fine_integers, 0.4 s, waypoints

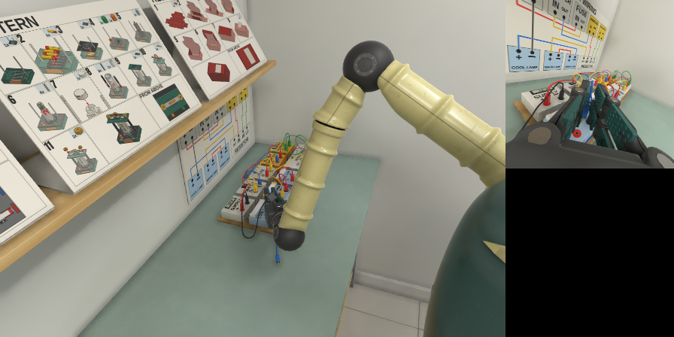R 771 -26 953, 87 -48 -10, -48 -88 0, 11. Base. Camera 14 616 1647, 69 -52 -51, -63 -77 -6
77105,-2569,95272,20520,-5224,18467,1108,0,0,0

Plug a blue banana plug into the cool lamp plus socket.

77090,-2716,92643,20448,-5053,18693,0,-2,8,2
